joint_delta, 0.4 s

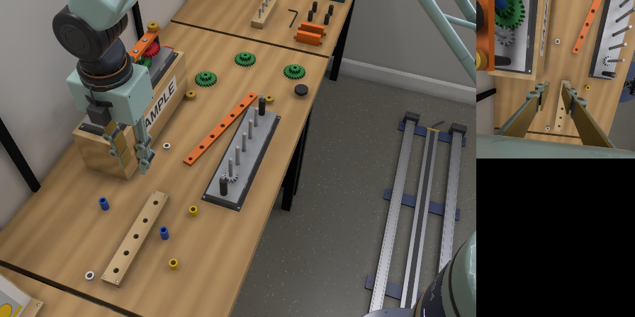R joints 2 41 104 -1 35 89, 796 -31 131, -1 -1 -100, -100 0 1, 36. Torso joints 155. Camera 379 448 878, 22 -58 -78, -94 -35 0

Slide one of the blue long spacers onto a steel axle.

R462558435515501525500
